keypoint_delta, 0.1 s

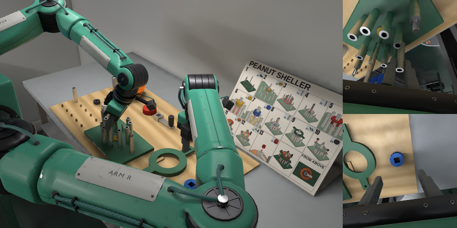R 72 574 677, 0 100 0, 62 0 -78, 70. L -196 603 864, -42 90 12, -27 0 -96, 15. Camera 723, 1 54 84, 100 -1 0

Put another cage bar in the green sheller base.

R500500500 L500502500500500505498500496
